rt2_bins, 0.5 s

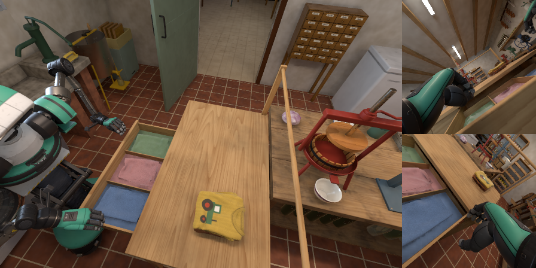R 489 -121 900, 7 4 -100, 84 54 8, 60, tips 15 10 124, 22 84 126, 4 84 126, -13 85 122, -27 87 110. L 263 358 832, 85 -12 -51, -51 9 -86, 0, tips 15 -45 123, 22 -52 126, 5 -49 125, -13 -51 121, -28 -53 110. Base. Camera 951 -181 1732, -19 62 -76, 94 35 5

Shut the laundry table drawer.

0 140 108 130 130 124 104 97 128 128 128 128 128 128 128 128 128 128 128 128 128 128 128 92 126 122 122 98 144 255 128 128 128 128 128 128 128 128 128 128 128 128 128 128 128 128 128 128
